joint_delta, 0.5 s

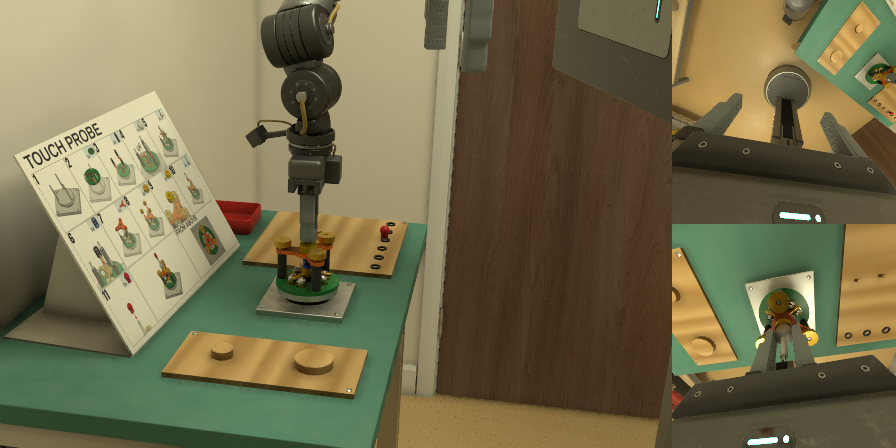R joints 80 45 -112 111 -65 -17 -9, 427 -312 110, 0 0 -100, -30 -95 0, 23. L joints 128 22 -97 132 -70 31 -156, 366 128 452, 0 0 -100, 0 -100 0, 110. Torso joints 929. Camera 638 967 592, -18 -92 -34, -98 18 3

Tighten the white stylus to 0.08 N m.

R491501511496495500678490 L500500500500500500501500
